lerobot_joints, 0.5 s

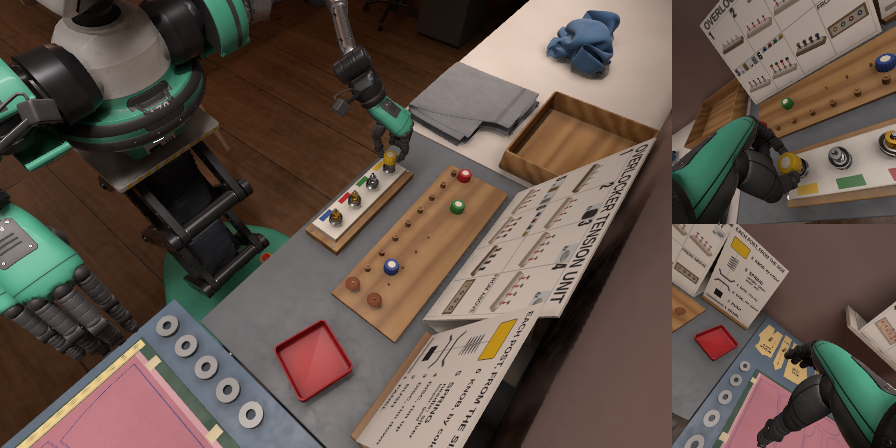R joints 89 75 -47 123 -100 94 -137, 452 -280 1122, 0 0 -100, 100 0 0, 96, tips 15 -12 123, 21 106 124, 4 106 125, -13 107 122, -28 104 102. L joints 32 85 -33 129 47 -67 65, 458 330 891, 0 0 -100, -97 -26 0, 13, tips 18 -27 124, 15 -67 125, 6 -44 66, -10 -40 58, -21 -40 53. Torso joints 228. Base. Camera 793 -237 1525, -39 43 -81, 76 65 -3
{"right_j1.pos": 88.6, "right_j2.pos": 75.2, "right_j3.pos": -47.0, "right_j4.pos": 122.8, "right_j5.pos": -100.4, "right_j6.pos": 93.6, "right_j7.pos": -137.0, "right_grip.pos": 100, "right_thumb_x.pos": 15.0, "right_thumb_y.pos": -12.0, "right_thumb_z.pos": 123.1, "right_index_x.pos": 21.1, "right_index_y.pos": 105.7, "right_index_z.pos": 124.2, "right_middle_x.pos": 4.0, "right_middle_y.pos": 106.2, "right_middle_z.pos": 125.3, "right_ring_x.pos": -12.5, "right_ring_y.pos": 106.7, "right_ring_z.pos": 121.6, "right_little_x.pos": -28.1, "right_little_y.pos": 104.4, "right_little_z.pos": 102.2, "left_j1.pos": 31.9, "left_j2.pos": 85.4, "left_j3.pos": -33.4, "left_j4.pos": 129.0, "left_j5.pos": 47.3, "left_j6.pos": -66.8, "left_j7.pos": 65.0, "left_grip.pos": 14, "left_thumb_x.pos": 18.0, "left_thumb_y.pos": -27.0, "left_thumb_z.pos": 124.0, "left_index_x.pos": 14.6, "left_index_y.pos": -66.7, "left_index_z.pos": 125.5, "left_middle_x.pos": 6.4, "left_middle_y.pos": -44.0, "left_middle_z.pos": 65.8, "left_ring_x.pos": -9.5, "left_ring_y.pos": -40.5, "left_ring_z.pos": 58.3, "left_little_x.pos": -21.2, "left_little_y.pos": -39.8, "left_little_z.pos": 53.0, "t1.pos": 228.0, "forward.pos": 0.0, "left.pos": 0.0, "turn_left.pos": 0.0}

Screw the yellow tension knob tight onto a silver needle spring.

{"right_j1.pos": 88.6, "right_j2.pos": 75.2, "right_j3.pos": -47.0, "right_j4.pos": 122.9, "right_j5.pos": -100.4, "right_j6.pos": 93.6, "right_j7.pos": -137.0, "right_grip.pos": 100, "right_thumb_x.pos": 14.9, "right_thumb_y.pos": -11.9, "right_thumb_z.pos": 123.1, "right_index_x.pos": 21.1, "right_index_y.pos": 105.6, "right_index_z.pos": 124.3, "right_middle_x.pos": 3.9, "right_middle_y.pos": 106.2, "right_middle_z.pos": 125.3, "right_ring_x.pos": -12.6, "right_ring_y.pos": 106.7, "right_ring_z.pos": 121.6, "right_little_x.pos": -28.2, "right_little_y.pos": 104.3, "right_little_z.pos": 102.2, "left_j1.pos": 30.1, "left_j2.pos": 93.7, "left_j3.pos": -33.9, "left_j4.pos": 124.4, "left_j5.pos": 67.1, "left_j6.pos": -44.7, "left_j7.pos": 31.6, "left_grip.pos": 0, "left_thumb_x.pos": 17.7, "left_thumb_y.pos": -58.5, "left_thumb_z.pos": 111.1, "left_index_x.pos": 21.2, "left_index_y.pos": -33.3, "left_index_z.pos": 111.3, "left_middle_x.pos": 6.4, "left_middle_y.pos": -44.5, "left_middle_z.pos": 63.4, "left_ring_x.pos": -10.5, "left_ring_y.pos": -41.7, "left_ring_z.pos": 55.9, "left_little_x.pos": -21.3, "left_little_y.pos": -41.2, "left_little_z.pos": 51.0, "t1.pos": 228.0, "forward.pos": 0.1, "left.pos": 0.0, "turn_left.pos": 0.0}
